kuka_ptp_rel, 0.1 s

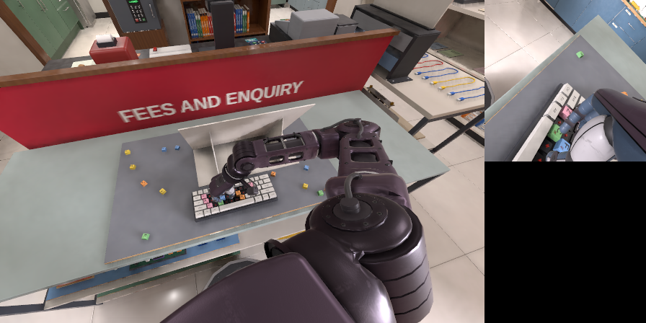R joints 47 61 -75 126 64 -54 -8, 347 -130 75, -5 -13 -99, 32 94 -14, 14, tips 12 20 105, 13 58 106, 5 36 62, -8 34 55, -18 33 49. Torso joints 663. Base. Head -34 54. Camera 111 -43 624, 49 -32 -81, -55 -83 0

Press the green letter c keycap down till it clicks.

PTP_REL {A1 -0.55, A2 -0.28, A3 -0.24, A4 -0.63, A5 -0.53, A6 0.54, A7 -0.26}
GRIP(13.8)
